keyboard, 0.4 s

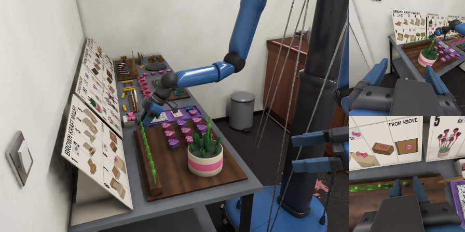R -176 563 962, -59 79 -19, -30 0 95, 32. L 276 404 518, -88 35 33, 35 0 94, 94. Base. Camera 660, -3 48 88, 100 6 0

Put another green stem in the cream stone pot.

R> r1 x10
